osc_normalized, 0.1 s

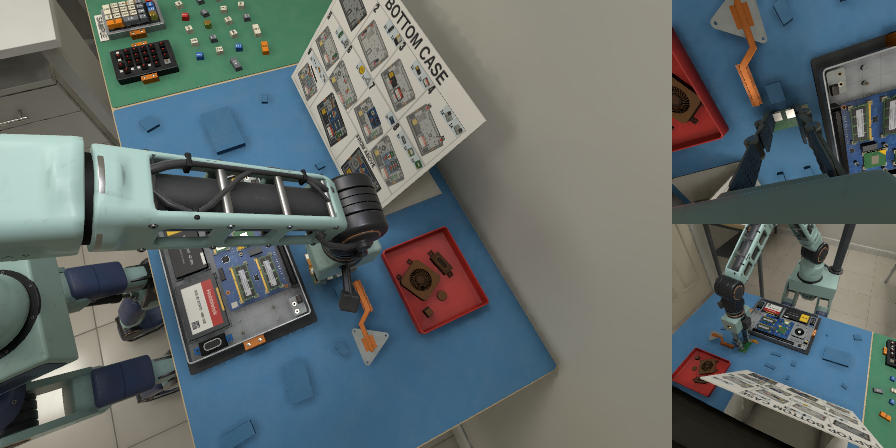R 562 -168 16, 1 -1 -100, -100 10 -1, 35. Camera 451 -280 632, 24 30 -92, 89 -45 8

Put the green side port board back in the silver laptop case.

[-0.001, 0.001, 0.028, 0.000, 0.000, 0.000, 0.56]
